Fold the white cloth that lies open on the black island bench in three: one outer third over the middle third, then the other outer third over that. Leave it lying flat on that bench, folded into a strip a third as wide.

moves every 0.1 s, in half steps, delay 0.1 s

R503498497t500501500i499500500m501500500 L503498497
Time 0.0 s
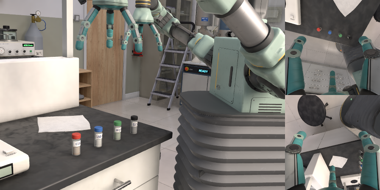C513 R499515545500600500511500401142t500418647i571541647m429541647e525488602 L480509439500600500489500599142t500582647i571459647m429459647e525469389

R485508482500502500500t500509500i492496500m508496500e483500486 L516498479
R458526455500506500500t500512500i490494500m510494500e459502465 L533498448
R432542429500510500500t500511500i491494500m509494500 L548498421
R421548415500512500500t500508499i491495499m509495499 L554498407
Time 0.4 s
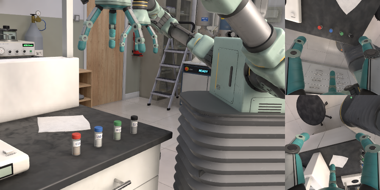C513 R493519539500600500508500400125t500429647i561535647m439535647e519488597 L484509432500600500489500599142t500582647i571459647m429459647e530470382

R417550413500512500500t500506500i491495500m509495500 L557498407
R418550418500510503500t500505500i491495500m509495500 L558498408
R418550421500510503500t500506500i490494500m510494500 L558498411
R418550421499512501500t500507500i490494500m510494500 L558498411
